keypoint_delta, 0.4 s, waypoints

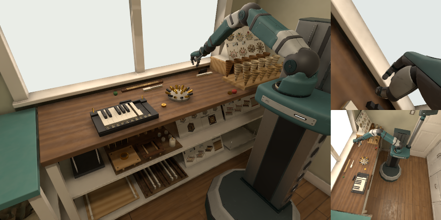R 222 490 1411, 9 94 34, -60 -22 77, 12, tips 15 28 124, 15 66 125, 6 44 74. Base. Camera 574, 0 54 84, 100 0 0

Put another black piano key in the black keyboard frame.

R499500500504501496498499503t500500500i500500500m500500500 B431500500
